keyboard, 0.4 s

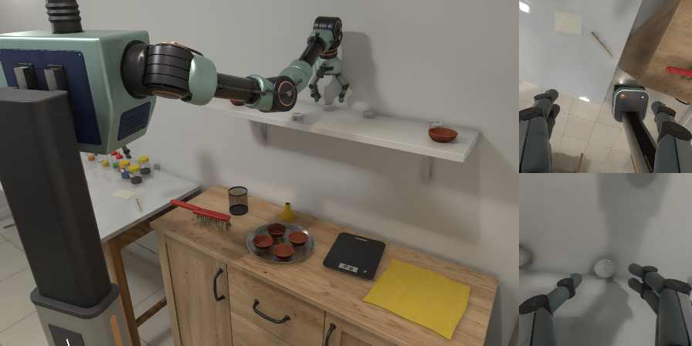R 234 326 1301, 11 97 21, -89 0 45, 66, tips 0 -42 146, 12 40 147, -12 40 147. L -602 560 1409, 0 100 0, 94 0 -33, 126, tips 0 75 145, 12 -74 147, -12 -74 147. Base. Camera 834, -1 43 91, 100 2 0

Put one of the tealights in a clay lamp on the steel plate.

R> d1 f10 w2 x3 thumb 0 2 0 middle 0 -1 0
